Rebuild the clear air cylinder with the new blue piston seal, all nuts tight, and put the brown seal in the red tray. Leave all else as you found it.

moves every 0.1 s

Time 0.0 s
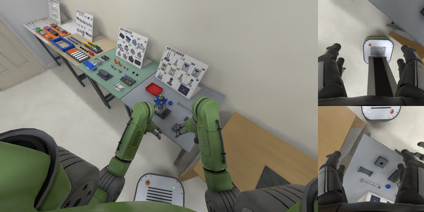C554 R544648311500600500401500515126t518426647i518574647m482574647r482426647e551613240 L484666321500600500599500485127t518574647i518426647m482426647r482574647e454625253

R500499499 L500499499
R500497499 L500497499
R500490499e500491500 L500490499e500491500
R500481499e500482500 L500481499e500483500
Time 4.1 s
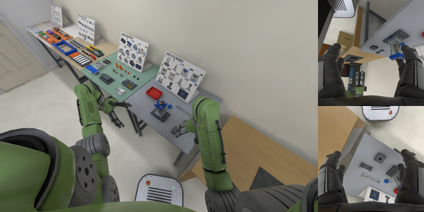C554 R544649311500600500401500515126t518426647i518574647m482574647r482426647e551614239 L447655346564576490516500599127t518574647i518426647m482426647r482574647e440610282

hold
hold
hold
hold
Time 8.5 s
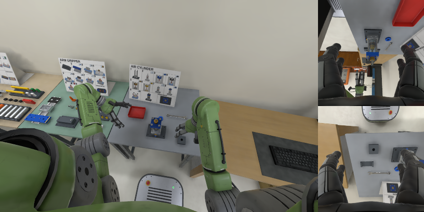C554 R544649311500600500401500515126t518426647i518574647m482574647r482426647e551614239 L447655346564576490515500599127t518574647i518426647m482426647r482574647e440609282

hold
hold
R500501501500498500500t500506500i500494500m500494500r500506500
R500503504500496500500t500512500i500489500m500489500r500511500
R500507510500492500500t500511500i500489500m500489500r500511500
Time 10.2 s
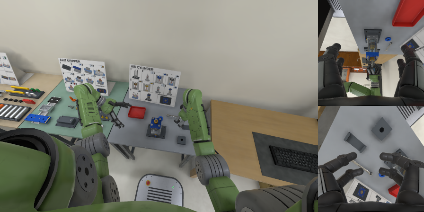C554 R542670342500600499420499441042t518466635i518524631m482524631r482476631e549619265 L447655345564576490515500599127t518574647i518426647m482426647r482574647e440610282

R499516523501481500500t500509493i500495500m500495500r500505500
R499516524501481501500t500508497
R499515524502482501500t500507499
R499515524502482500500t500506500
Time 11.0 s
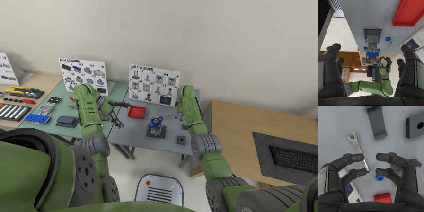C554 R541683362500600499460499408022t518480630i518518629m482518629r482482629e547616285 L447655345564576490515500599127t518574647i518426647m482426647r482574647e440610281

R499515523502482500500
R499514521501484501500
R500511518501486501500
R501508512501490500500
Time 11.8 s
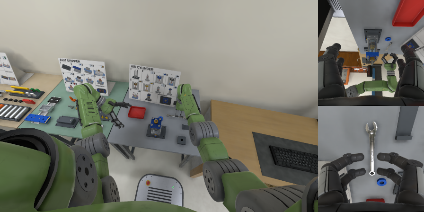C554 R540690372500600500485500401024t518480631i518520630m482520630r482480630e547612296 L447655345564576490515500599127t518574647i518426647m482426647r482574647e440609281

hold
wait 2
R502498498
hold
hold
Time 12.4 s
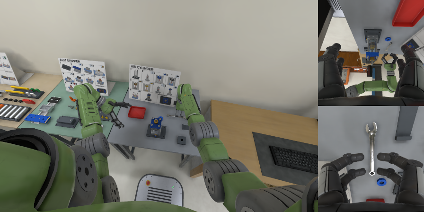C554 R541690372500600500485500401024t518480631i518520630m482520630r482480630e547612296 L447655345564576490515500599127t518574647i518426647m482426647r482574647e440609281

hold
R501502498
R503505498
R505510497500501500500
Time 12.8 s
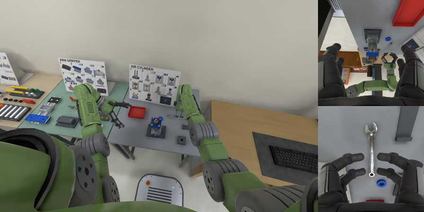C554 R541692372500600500485500401024t518480631i518520630m482520630r482480630e547612296 L447655345564576490515500599127t518574647i518426647m482426647r482574647e440610281

R506514496
R508519495
R508521496500501500500
R507520496
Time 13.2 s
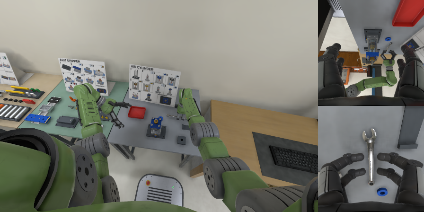C554 R544700371500600499484499401024t518480631i518520630m482520630r482480630e548614297 L447655345564576490515500599127t518574647i518426647m482426647r482574647e440609281

R505517497
R504513497
R502507499
R501503499
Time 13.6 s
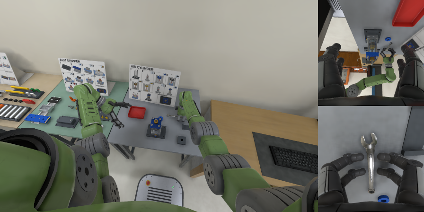C554 R545705370500600499483500401024t518480631i518520630m482520630r482480630e549614298 L447655345564576490515500599127t518574647i518426647m482426647r482574647e440609281

hold
hold
hold
R501500498
R500501499
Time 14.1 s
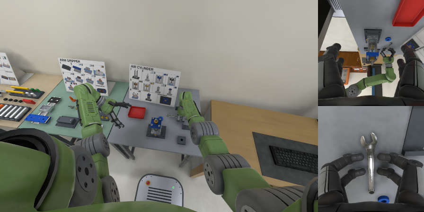C554 R545705370500600500484500401024t518480631i518520630m482520630r482480630e549614298 L447655345564576490515500599127t518574647i518426647m482426647r482574647e440609281

R500502499
R500501499
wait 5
R500500498
Rt500501499
hold
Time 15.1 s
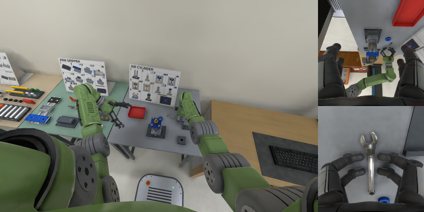C554 R545706371500600500484500401023t518480630i518520630m482520630r482480630e548614299 L447655345564576490515500599127t518574647i518426647m482426647r482574647e440609281

Rt500501500
R501499498t500500501
R501500498
hold
R501500498t500499500
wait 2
Rt500505500i500495500m500496500r500504500
hold
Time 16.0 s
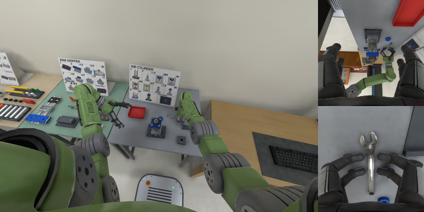C554 R545706370500600500483500401022t518481630i518519630m482519630r482481630e548614299 L447655345564576490515500599127t518574647i518426647m482426647r482574647e440610281

Rm500496500r500504500
Rt500503500i500495500m500496500r500504500
Rm500496501r500504501
Rt500502501i500496501m500496501r500504501
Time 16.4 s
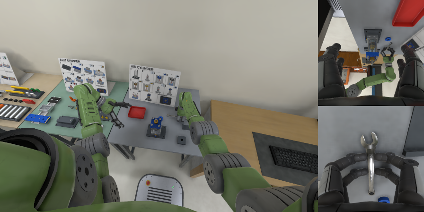C554 R545706370500600500483500401012t518486630i518514630m482514630r482486630e548614299 L447655345564576490515500599127t518574647i518426647m482426647r482574647e440609281

Rt500497500i500501500m500495500r500504500
Rt500499500i500499500m500499500r500501500
Rt500503498i500494497m500495497r500505497
hold
hold
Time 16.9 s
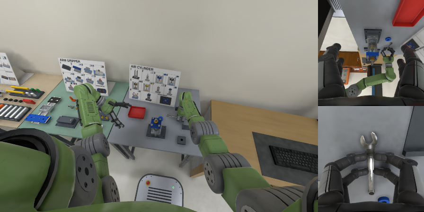C554 R545706371500600500483500401011t518486630i518513630m482512630r482487630e549614299 L447655345564576490515500599127t518574647i518426647m482426647r482574647e440610282

hold
Rr500505498
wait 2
R501497498
R501494498
R501492499
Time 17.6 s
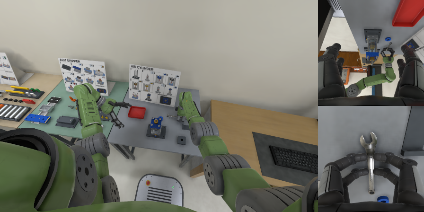C554 R545705370500600499483500401010t518486630i518512630m482512630r482488630e549615298 L447655345564576490515500599127t518574647i518426647m482426647r482574647e440609281

R500490500
R500491499
R500491498
R501491499
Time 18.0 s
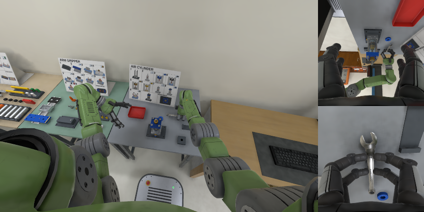C554 R545702370500600500483500401010t518486630i518512630m482512630r482488630e548615297 L447655345564576490515500599127t518574647i518426647m482426647r482574647e440609281

R501492499
R501494499
hold
hold
hold
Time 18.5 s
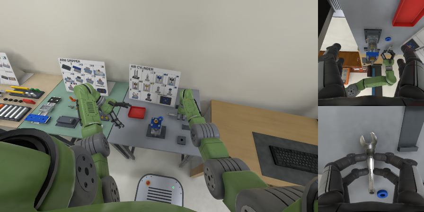C554 R545700370500600500484500401010t518486630i518512630m482512630r482488630e549615296 L447655345564576490515500599127t518574647i518426647m482426647r482574647e440609281

R499496498500499501500
R498493497500498501500
R496486497500497500500
R493480496500496500500
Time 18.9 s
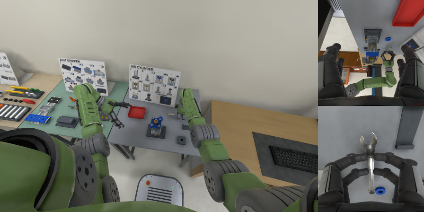C554 R544697370500600500486500401010t518486630i518512630m482512630r482488630e548615295 L447655345564576490515500599127t518574647i518426647m482426647r482574647e440609281

R490473496500494501500
R489470494500492501500
R488468494500492500500
R488468494500492500500
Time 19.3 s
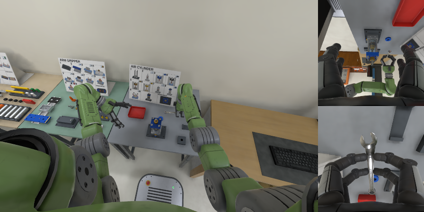C554 R539684368499600500497500400010t518486630i518512630m482512630r482488630e547614291 L447655345564576490515500599127t518574647i518426647m482426647r482574647e440609281

R488468495499492501500
R488467495499492501500
R489467496499492501500
R489468495499493501500
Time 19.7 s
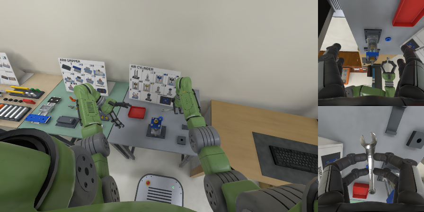C554 R534671367498600500509500400010t518486630i518512630m482512630r482488630e545610290 L447655345564576490515500599127t518574647i518426647m482426647r482574647e440609281

R487471493500492501500
R485476490500491500500
R481483488499490500500
R478489486499490500500
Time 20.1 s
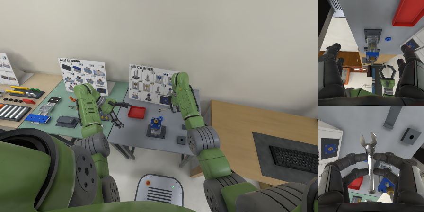C554 R526662363498600500522500402010t518486630i518512630m482512630r482488630e542606288 L447655345564576490515500599127t518574647i518426647m482426647r482574647e440609281

R476496484499490500500
R476501483500490500500
R480504485500491501500
R486506488500493501500
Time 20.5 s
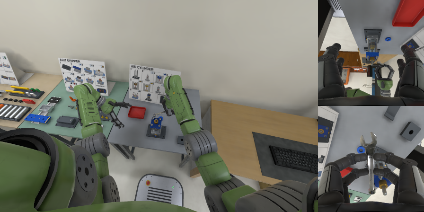C554 R517663357498600499534500406010t518486630i518512630m482512630r482488630e539608284 L447655345564576490515500599127t518574647i518426647m482426647r482574647e440609281

R492506492
R497505496
R500503499
hold
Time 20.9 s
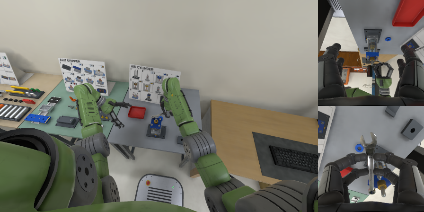C554 R515665356498600499536500407010t518486630i518512630m482512630r482488630e538609282 L447655345564576490515500599127t518574647i518426647m482426647r482574647e440610281

hold
hold
R501500498500499500500
R500501498
R500502499500500500500
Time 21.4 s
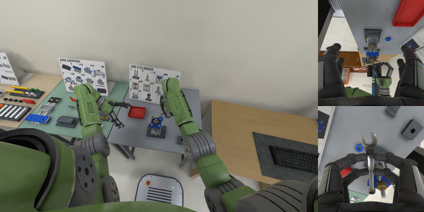C554 R515665356498600499537500407010t518486630i518512630m482512630r482488630e538609283 L447655345564576490515500599127t518574647i518426647m482426647r482574647e440610281

R500502499
R501503499
R501503499
hold
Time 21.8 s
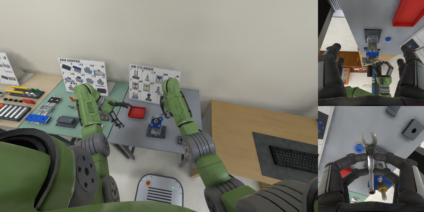C554 R515667356498600499536500407010t518486630i518512630m482512630r482488630e538610283 L447655345564576490515500599127t518574647i518426647m482426647r482574647e440610281

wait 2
R501500498
R501501498
R501501499
R500501499
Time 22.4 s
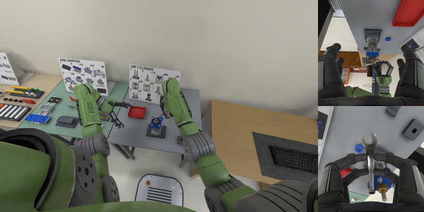C554 R515667356498600499536500407010t518486630i518512630m482512630r482488630e538610282 L447655345564576490515500599127t518574647i518426647m482426647r482574647e440610281

R500501499
R501502499
R501502499
hold
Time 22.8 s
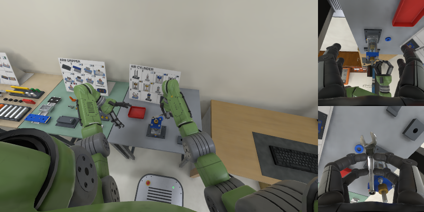C554 R515668356498600499536500407010t518486630i518512630m482512630r482488630e538610283 L447655345564576490515500599127t518574647i518426647m482426647r482574647e440610282

R501501498t500503497m500497499
hold
hold
hold
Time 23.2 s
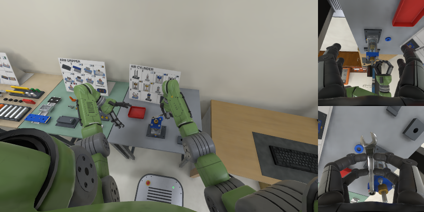C554 R515669356497600499536500407010t518486630i518512631m482512630r482488630e538610283 L447655345564576490515500599127t518574647i518426647m482426647r482574647e440610282

R501500499
hold
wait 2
R501500500
hold
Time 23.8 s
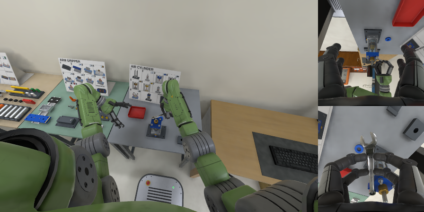C554 R515669357497600499536500407010t518486630i518512631m482512630r482488630e538610283 L447655345564576490515500599127t518574647i518426647m482426647r482574647e440610282

hold
hold
Rt500504498i500494496m500495498r500505498
hold
R500499499500499500500t500505497i500492495m500493497r500507497
